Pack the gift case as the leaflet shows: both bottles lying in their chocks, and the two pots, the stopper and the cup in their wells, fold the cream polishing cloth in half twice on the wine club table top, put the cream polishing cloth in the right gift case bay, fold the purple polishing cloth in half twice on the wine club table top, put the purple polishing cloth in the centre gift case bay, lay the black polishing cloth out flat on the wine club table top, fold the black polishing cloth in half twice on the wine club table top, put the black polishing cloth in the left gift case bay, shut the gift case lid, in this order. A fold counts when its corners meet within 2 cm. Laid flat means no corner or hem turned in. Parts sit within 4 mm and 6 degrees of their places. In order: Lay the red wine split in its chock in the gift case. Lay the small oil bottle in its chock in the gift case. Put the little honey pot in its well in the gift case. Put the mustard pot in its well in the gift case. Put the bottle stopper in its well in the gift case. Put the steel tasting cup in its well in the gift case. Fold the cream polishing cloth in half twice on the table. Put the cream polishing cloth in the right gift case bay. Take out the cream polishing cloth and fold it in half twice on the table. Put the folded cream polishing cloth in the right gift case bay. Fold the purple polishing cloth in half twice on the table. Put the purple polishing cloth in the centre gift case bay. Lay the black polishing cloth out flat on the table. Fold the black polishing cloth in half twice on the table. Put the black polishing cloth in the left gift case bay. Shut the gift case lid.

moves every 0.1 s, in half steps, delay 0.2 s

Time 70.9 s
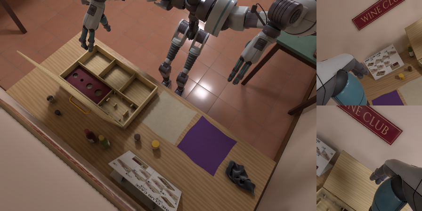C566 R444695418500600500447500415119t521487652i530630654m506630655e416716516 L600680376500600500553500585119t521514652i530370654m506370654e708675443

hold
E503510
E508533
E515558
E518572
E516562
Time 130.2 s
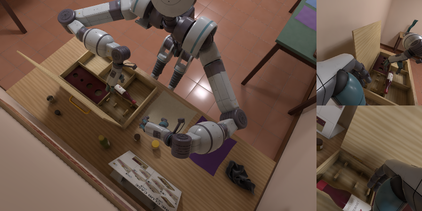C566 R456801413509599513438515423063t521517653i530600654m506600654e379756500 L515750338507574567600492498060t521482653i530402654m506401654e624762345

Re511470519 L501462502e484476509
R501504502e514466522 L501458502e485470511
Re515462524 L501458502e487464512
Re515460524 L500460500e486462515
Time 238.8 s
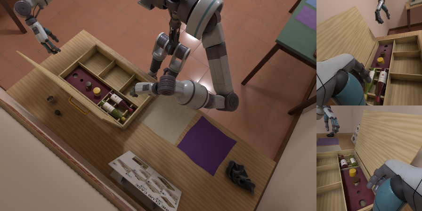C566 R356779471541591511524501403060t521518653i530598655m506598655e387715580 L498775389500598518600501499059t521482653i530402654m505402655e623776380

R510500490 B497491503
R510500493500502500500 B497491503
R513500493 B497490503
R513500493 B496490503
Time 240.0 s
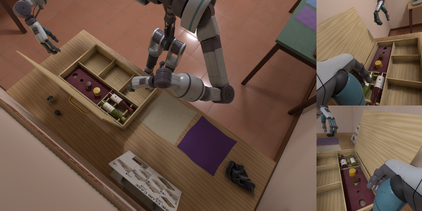C566 R355779471541591511524501403060t521518653i530598655m506598655e377715586 L493775398499598518600501502059t521482653i530402654m505402655e619776393

R514500489 B495487504
R514502489500502500500 B495487504
R514500489 B496487504
R516498488499502501500 B496486504
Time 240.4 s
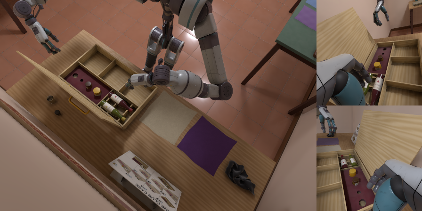C566 R355779471541590511524501403060t521518653i530598655m506598655e373715589 L491775402499598518600501503059t521482653i530402654m505402655e617776398

R516500488 B496486504
R516502488500502500500 B495485504
R516500488 B495485505
R516500488499502499500 B495485505
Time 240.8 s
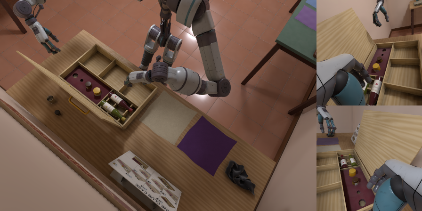C566 R355779471541591511524501403060t521518653i530598655m506598655e369716591 L488775406499598518600501504059t521482653i530402654m505402655e614776403

R516500488500502500500 B495485505
R517500486500502500500 B495485504
R518500487500502500500 B495485505
R516500488500504500500 B495484505
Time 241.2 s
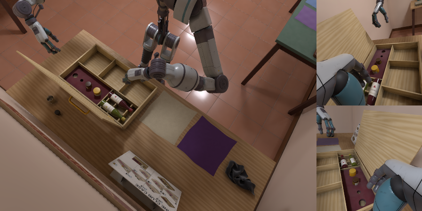C566 R355779471541591511524501403060t521518653i530598655m506598655e363716594 L486775411498598518600501506059t521482653i530402654m505402655e612776410

R518500487 B495484505
R518500487 B495484505
R518500487500502500500 B495484505
R518500484 B495483505
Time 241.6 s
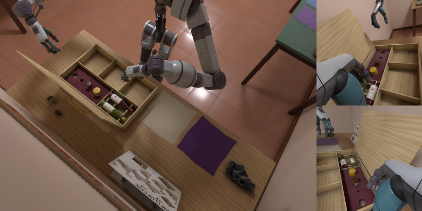C566 R355779471541591511523501403060t521518653i530598655m506598655e358716596 L483775416498598518600501507059t521482653i530402654m505402655e609776416

R518500484500502500500 B494483505
R519500486499502498500 B494483505
R518500487 B494483505
R519500486498502501500 B495483505
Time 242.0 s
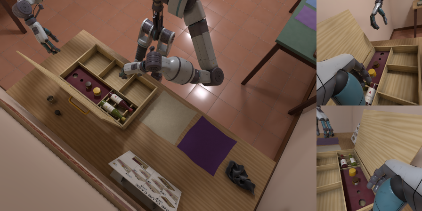C566 R355779471541591511524501403060t521518653i530598655m506598655e352717598 L480775420498598518600501508059t521482653i530402654m505402655e606776423

R519500486500502500500 B495483505
R520500483500504500500 B495483505
R518500484 B494483506
R520500486 B494483506
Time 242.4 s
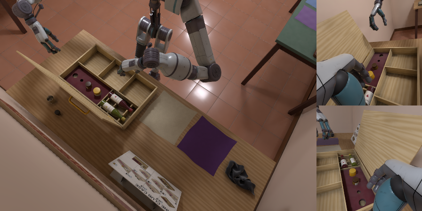C566 R355779472541590511524501403060t521518653i530598655m506598655e346718600 L476775425498598517600501510059t521482653i530402654m505402655e602776429

R520500486500502500500e498496491 B494482506
R519500485 B494482505
R517498483500502500500 B494482505
R519502485500502500500 B494482505
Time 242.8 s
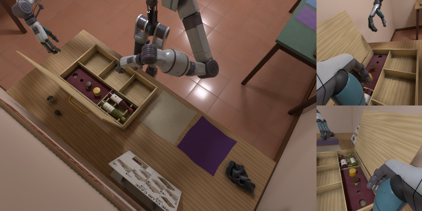C566 R355779471541591511523501403060t521518653i530598655m506598655e339718601 L473775430497598517599501511059t521482653i530402654m505402655e599775437

R520500484 B495482506
R520498484498504501500 B495482506
R520500484 B494482506
R520500484 B494482505
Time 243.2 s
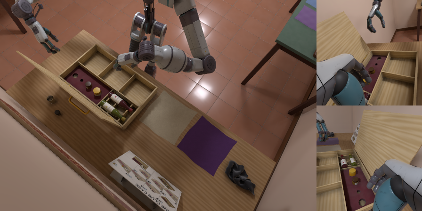C566 R355779471541591511524501403060t521518653i530598655m506598655e333718602 L469775436497598517599501513059t521482653i530402654m505402655e595775444

R520500487500502500500 B494482505
R520500487 B494482505
R521500484499502498500 B494482506
R519500483499502498500 B494482506
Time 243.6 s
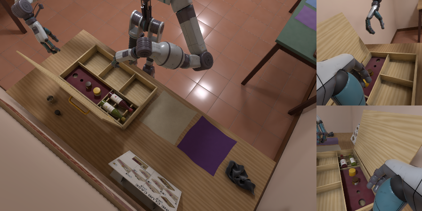C566 R355779472541591510523501403060t521518653i530598655m506598655e326719603 L466775441497598517599501514059t521482653i530402654m505402655e592775451

R520500483500504500500 B494482506
R521500484 B494482505
R519500486 B494482505
R519500486500502500500 B494482506
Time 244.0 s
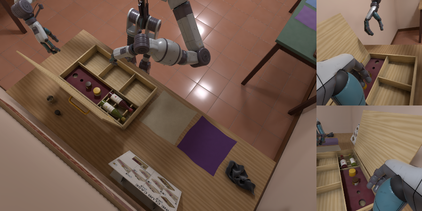C566 R355779471541591510523501403060t521518653i530598655m506598655e320720603 L462775446497598517599501516059t521482653i530402654m505402655e588775458

R521500485 B495482506
R521500485500502500500 B495482506
R520500483 B494482505
R518502484500502500500 B494483505
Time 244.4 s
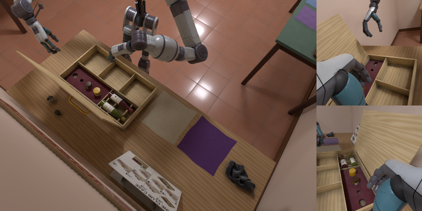C566 R355779472541591511524501403060t521518653i530598655m506598655e313721603 L458775451496598517598501518059t521482653i530402654m505402655e584775465

R520500486500504500500 B494483505
R520498486 B494483506
R520498484498502501500e497498485 B494482506
R519500485e497498485 B495482505
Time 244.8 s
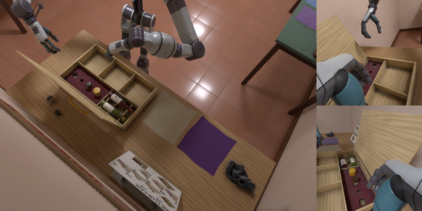C566 R355779472541591511523501403060t521518653i530598655m506598655e307723602 L455775455496598517598501519059t521482653i530402654m505402655e580775472

R517502486500502500500e500500486 B495483505
R516498484 B495483505
R519498485500502500500 B494483505
R522504486500504500500 B494483505
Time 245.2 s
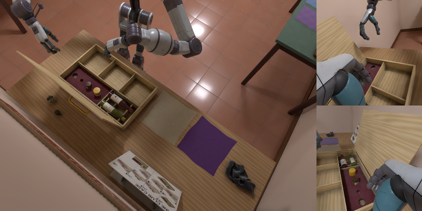C566 R355779472541591510523501403060t521518653i530598655m506598655e300723602 L451775460496598517598501521059t521482653i530402654m505402655e576776478

R519500485 B495484505
R517498486 B495484505
R517502486500502500500 B495484505
R519502485 B495484505
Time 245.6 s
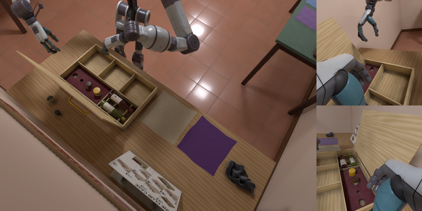C566 R355779472541591510523501403060t521518653i530598655m506598655e295724600 L447775465495598517598501522059t521482653i530402654m505402655e572775484

R517498486 B495484505
R517498486500502500500 B495484505
R516500488 B495484505
R516502488500502500500 B495485505
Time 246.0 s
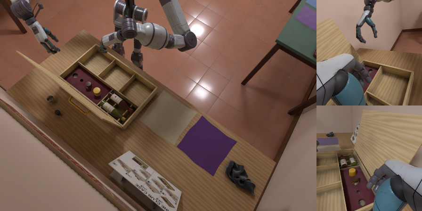C566 R355779472541591511523501403060t521518653i530598655m506598655e290725599 L443775468495598517597501524059t521482653i530402654m505402655e568775490

R516500488 B495485505
R518500487500502500500 B495486504
R518500487498502501500 B495486504
R516500488 B495486504
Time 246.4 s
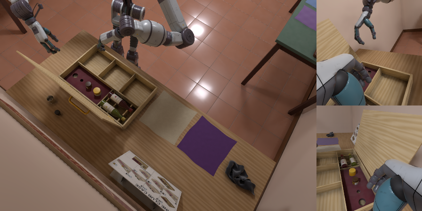C566 R355779472541590511524501403060t521518653i530598655m506598655e285726597 L440775472495598517597501525059t521482653i530402654m505402655e564775496

R516500488500502500500 B496486505
R514500489 B496486505
R514500489500502500500 B496486504
R513500487 B495487504
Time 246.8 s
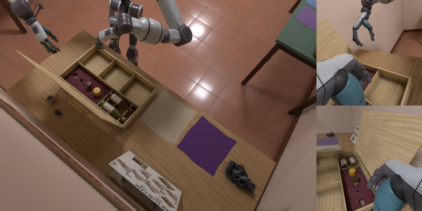C566 R355779472541591511523501403060t521518653i530598655m506598655e280727596 L437775476495598517597501526059t521482653i530402654m505402655e560775501

R515500489500502500500e501496486 B496487504
R516500491 B496487504
R515498489499502498500 B496488503
R512500489499502498500 B496488504
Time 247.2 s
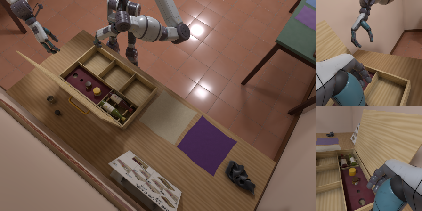C566 R355779472541591511523501403060t521518653i530598655m506598655e276727594 L434775479495598517596501527059t521482653i530402654m505402655e557775506

R512500489498502501500 B496488504
R515500489 B496489504
R514502492500502500500 B496489503
R513500490 B497489503
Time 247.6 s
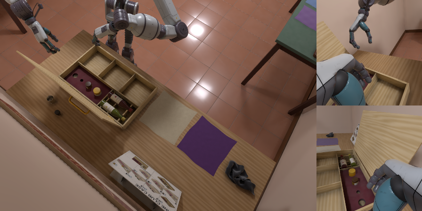C566 R354779472541591510523500403060t521518653i530598655m506598655e273727593 L431775482494598517596501528059t521482653i530402654m505402655e554775510

R511500491500502500500 B497490503
R509500491 B497490503
R511500491 B497490503
R511498491500502500500 B497491503
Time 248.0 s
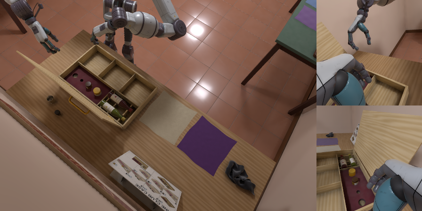C566 R355779472541591510523500403060t521518653i530598655m506598655e270728592 L428775485494598517596501529059t521482653i530402654m505402655e551775514

R510500492 B497491503
R510500493 B497491503
R510500493 B497492503
R508500493 B497493502
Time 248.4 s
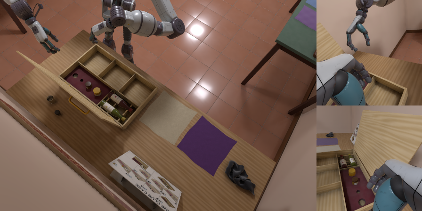C566 R355779472541590510523501403060t521518653i530598655m506598655e267728590 L426775487494598517595501530059t521482653i530402654m505402655e548775517

R508500494 B497493502
R508500494500502500500 B498493502
R508500494 B498493502
R508500494 B498493502
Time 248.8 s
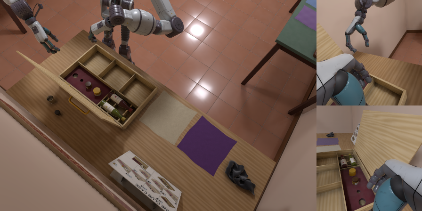C566 R355779472541590511523501403060t521518653i530598655m506598655e265729589 L424775489494598517595501531059t521482653i530402654m505402655e546775520

R506500494 B498494502
R504500495 B498494502
R504500495 B498495501
R507500496 B499495501
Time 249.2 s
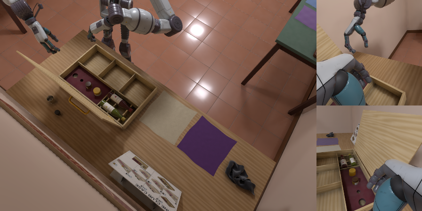C566 R354779472541590511523501403060t521518653i530598655m506598655e264729588 L422775491494598517595501531059t521482653i530402654m505402655e544775523

R505500497500502500500 B499496501
R504500495 B499496502
R504500495 B499496501
B499497501
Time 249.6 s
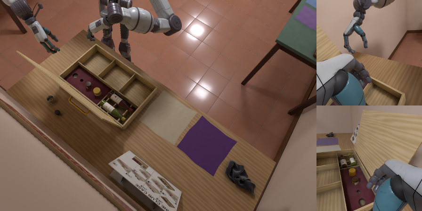C566 R354779472541590510523501403060t521518653i530598655m506598655e262730588 L421775492494598517595501531059t521482653i530402654m505402655e543775524

R504500498 B499497501
R504500498 B499498501
B499498501
R501500497
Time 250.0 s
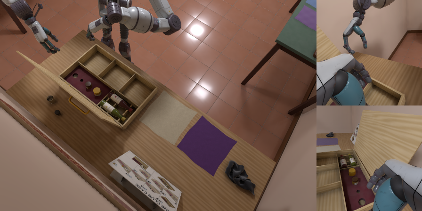C566 R354779472541590510523501403060t521518653i530598655m506598655e262730587 L420775493494598517595501532059t521482653i530402654m505402655e542775525

B500499500
R502500499 B500499500
R502500499
R506500495 B499499501
R504500495 B499497503
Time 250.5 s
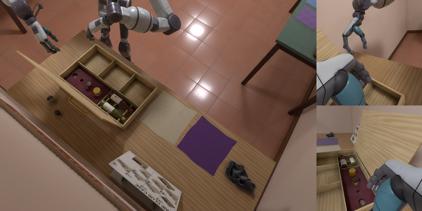C566 R354779472541590510523501403060t521518653i530598655m506598655e261730587 L420775493494598517595501532059t521482653i530402654m505402655e541775526

R500500500498502501500 B499495507
R491500505498504501500 B500492510
R489500505500506500500 B499490513
R487500506500506500500 B499488515
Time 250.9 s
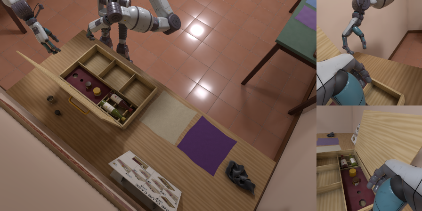C566 R356779471541591510524500403060t521518653i530598655m506598655e261730585 L421775493494598517594501533059t521482653i530402654m505402655e541775528

R488500508500508500500e493490512 B498487517
R489500510500508500500 B498486519
R489500509500508500500 B498485521
R487500510500508500500 B499484522
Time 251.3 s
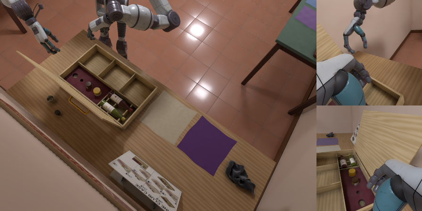C566 R355779471541591510523500403060t521518653i530598655m506598655e257729583 L421775495493598516593501537059t521482653i530402654m505402655e540775534

R486500508500508500500 B499484522
R486502508500508500500 B498484521
R486502508500508500500 B498484521
R488498509500508500500 B498484520
